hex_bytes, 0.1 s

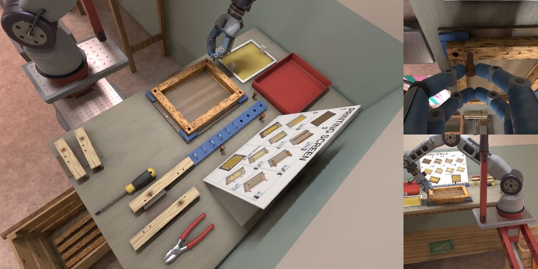R 105 580 645, -37 87 -32, 65 0 -76, 10, tips 18 -13 146, 18 13 146, -18 11 144, -18 -1 143. Base. Camera 1505, 9 90 43, 100 -10 0

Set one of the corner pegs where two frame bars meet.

7D27AC81C800800800FFF8007F380D80081980D80081A80D8007E680D800800800
